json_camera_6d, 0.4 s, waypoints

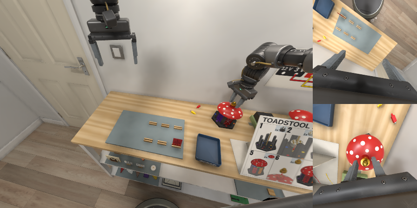R 455 -5 678, 0 72 70, -25 -67 69, 40. L -135 -153 413, 0 72 70, -99 9 -9, 110. Base. Camera 630, 0 -72 -70
{"right": {"position": [0.455, -0.005, 0.678], "rotation": [-0.967, 0.178, -0.181, -0.254, -0.673, 0.695], "gripper": 0.040}, "left": {"position": [-0.135, -0.153, 0.413], "rotation": [0.128, 0.691, -0.711, -0.992, 0.090, -0.092], "gripper": 0.110}, "base": [0.000, 0.000, 0.000]}

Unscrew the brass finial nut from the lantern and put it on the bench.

{"right": {"position": [0.455, -0.006, 0.678], "rotation": [-0.981, -0.133, 0.139, 0.193, -0.683, 0.704], "gripper": 0.033}, "left": {"position": [-0.135, -0.153, 0.413], "rotation": [0.128, 0.691, -0.711, -0.992, 0.090, -0.092], "gripper": 0.110}, "base": [0.000, 0.000, 0.000]}
